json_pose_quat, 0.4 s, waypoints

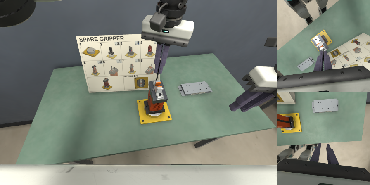R 335 -349 1003, 0 0 -100, -6 -100 0, 24. L 463 -74 1060, 0 1 -100, 32 95 1, 4. Base. Head 0 54. Camera 143 0 1359, 58 0 -81, 0 -100 0
{"right": {"position": [0.335, -0.349, 1.003], "rotation": [0.000, -1.000, 0.031, -0.002], "gripper": 0.024}, "left": {"position": [0.463, -0.074, 1.060], "rotation": [0.000, -0.164, -0.986, -0.004], "gripper": 0.004}, "base": [0.000, 0.000, 0.000], "head": [0.001, 0.949]}

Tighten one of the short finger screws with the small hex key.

{"right": {"position": [0.336, -0.349, 1.004]}, "left": {"position": [0.461, -0.074, 1.060], "rotation": [0.003, -0.565, -0.825, -0.001], "gripper": 0.000}, "head": [0.002, 0.947]}
